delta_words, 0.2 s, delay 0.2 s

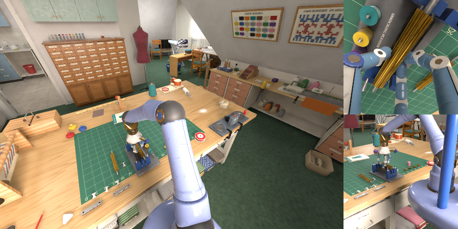R -220 655 516, 0 100 0, -82 0 -58, 17, tips 0 -24 147, 9 8 143, -10 7 143. Camera 749, 0 60 80, 100 0 0

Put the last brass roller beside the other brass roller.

R left 1 up 17 near 2 tipaway 0 close 15t500521490i502487497m499488497
